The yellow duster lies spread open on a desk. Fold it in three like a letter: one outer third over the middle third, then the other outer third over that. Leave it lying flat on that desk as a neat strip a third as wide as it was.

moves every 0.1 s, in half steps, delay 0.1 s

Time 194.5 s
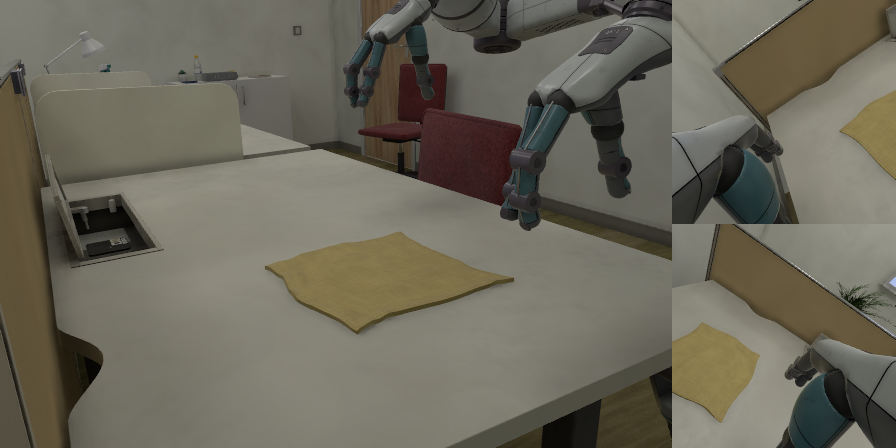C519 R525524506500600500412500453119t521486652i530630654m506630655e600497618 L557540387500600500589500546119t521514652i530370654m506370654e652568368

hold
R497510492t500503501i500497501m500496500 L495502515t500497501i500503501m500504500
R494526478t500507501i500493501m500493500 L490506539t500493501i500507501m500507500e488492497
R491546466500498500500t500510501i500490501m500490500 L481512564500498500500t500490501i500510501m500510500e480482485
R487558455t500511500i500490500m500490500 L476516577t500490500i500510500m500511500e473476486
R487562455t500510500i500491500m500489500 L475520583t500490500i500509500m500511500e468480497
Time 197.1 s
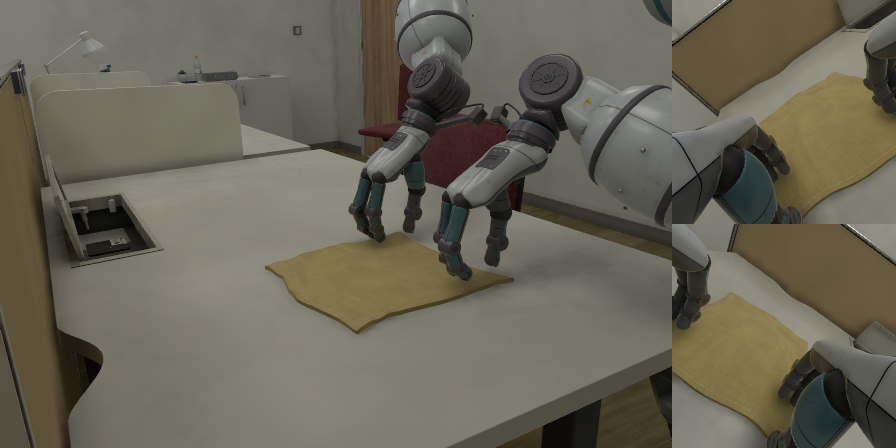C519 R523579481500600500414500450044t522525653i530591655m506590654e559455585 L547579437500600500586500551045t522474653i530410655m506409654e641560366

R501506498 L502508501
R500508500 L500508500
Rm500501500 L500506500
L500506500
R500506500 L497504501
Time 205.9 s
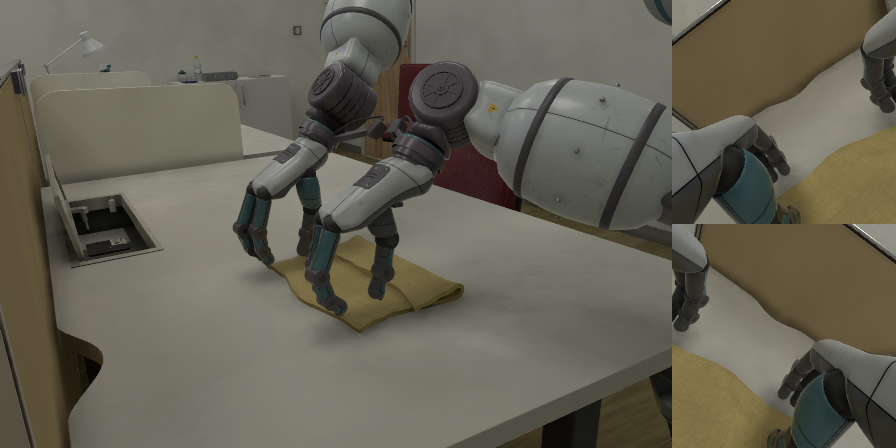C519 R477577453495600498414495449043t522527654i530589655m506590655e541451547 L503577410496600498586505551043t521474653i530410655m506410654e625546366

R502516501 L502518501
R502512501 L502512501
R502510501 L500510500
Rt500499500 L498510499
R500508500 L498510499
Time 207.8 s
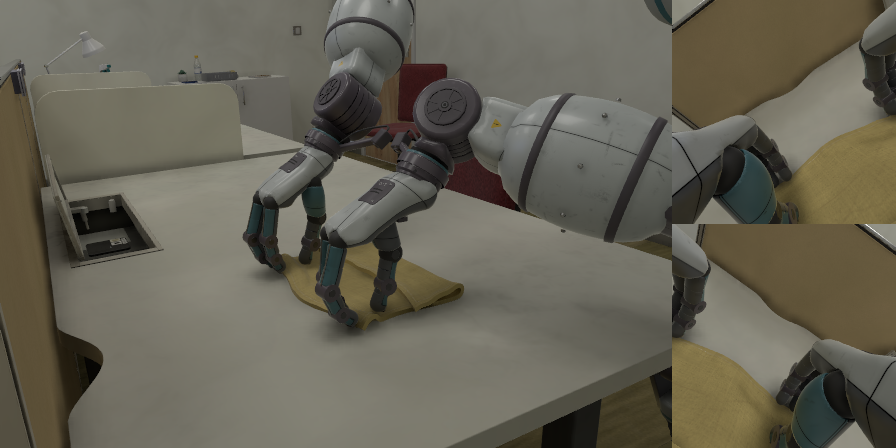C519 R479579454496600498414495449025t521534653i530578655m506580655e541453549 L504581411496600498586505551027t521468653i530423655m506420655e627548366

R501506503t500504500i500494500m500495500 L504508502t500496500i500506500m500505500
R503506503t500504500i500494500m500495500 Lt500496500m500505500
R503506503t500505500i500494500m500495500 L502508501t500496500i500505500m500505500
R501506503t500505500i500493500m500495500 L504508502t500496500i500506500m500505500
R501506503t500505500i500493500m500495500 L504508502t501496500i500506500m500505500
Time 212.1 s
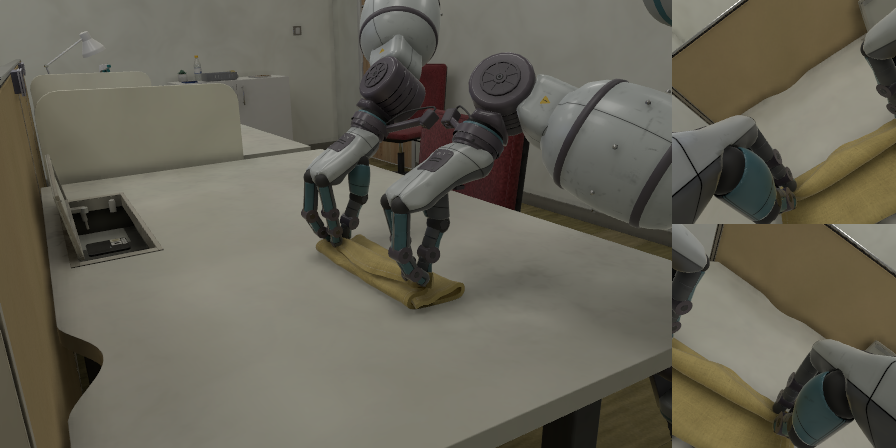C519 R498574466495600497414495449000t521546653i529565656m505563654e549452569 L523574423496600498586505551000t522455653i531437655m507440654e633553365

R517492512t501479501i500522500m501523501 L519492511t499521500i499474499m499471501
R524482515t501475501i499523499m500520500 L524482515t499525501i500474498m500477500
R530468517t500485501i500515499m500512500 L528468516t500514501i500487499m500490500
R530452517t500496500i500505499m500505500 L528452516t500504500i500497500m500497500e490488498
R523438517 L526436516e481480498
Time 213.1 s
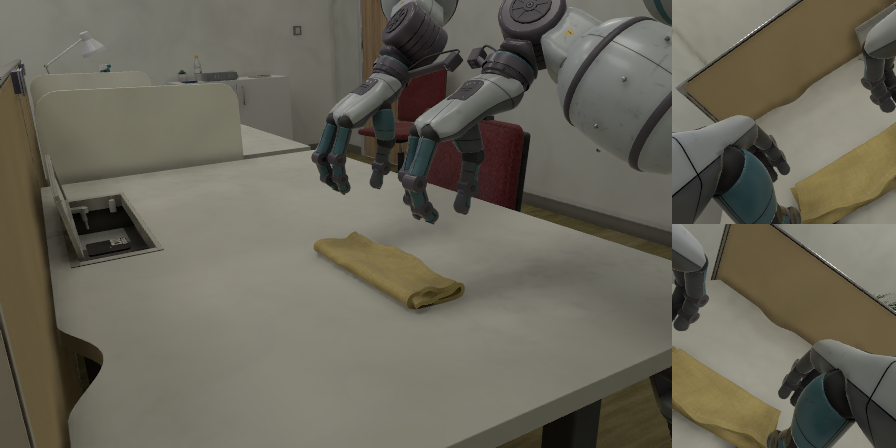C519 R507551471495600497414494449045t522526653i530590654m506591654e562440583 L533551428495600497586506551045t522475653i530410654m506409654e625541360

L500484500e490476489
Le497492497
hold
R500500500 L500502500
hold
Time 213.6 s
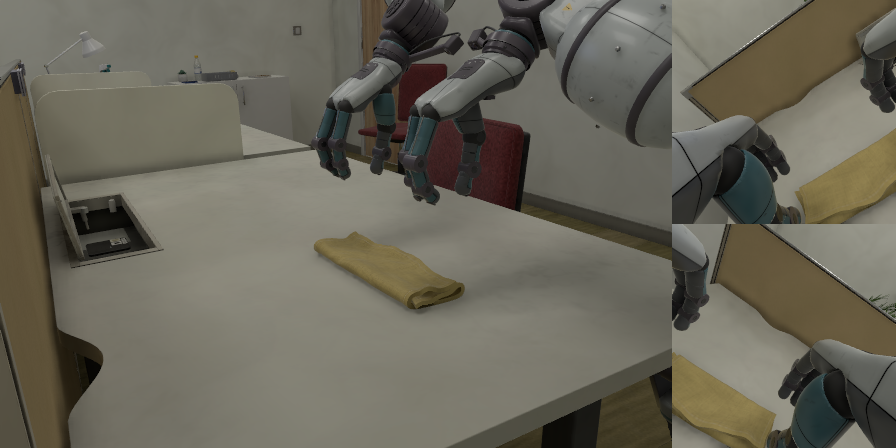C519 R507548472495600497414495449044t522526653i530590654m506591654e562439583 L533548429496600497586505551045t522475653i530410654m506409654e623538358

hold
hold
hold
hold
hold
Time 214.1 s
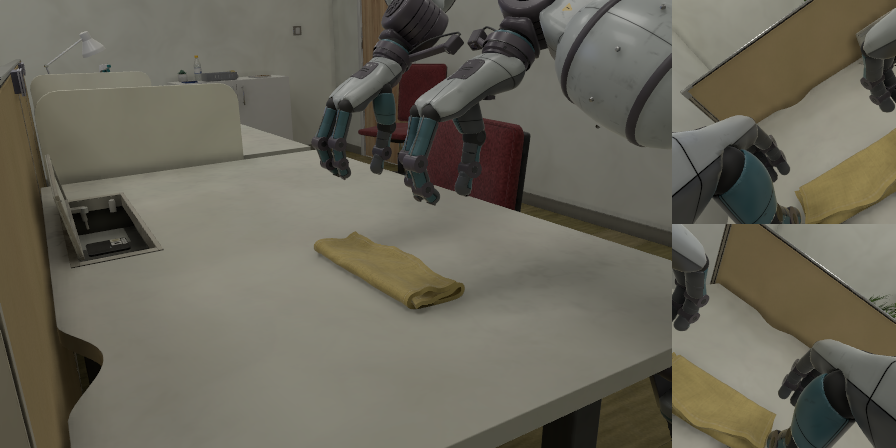C519 R508548472495600497414495449044t522526653i530590654m506591654e562439583 L533548429496600498586505551045t522475653i530410654m506409654e623538358

hold
hold
hold
hold
hold
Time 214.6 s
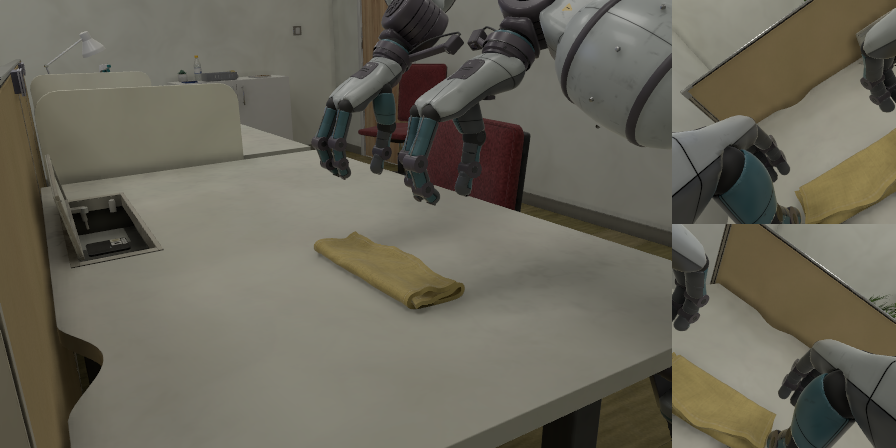C519 R508548472495600497414494449044t522526653i530590654m506591654e562439583 L533548429496600498586505551045t522475653i530410654m506409654e623538358

done
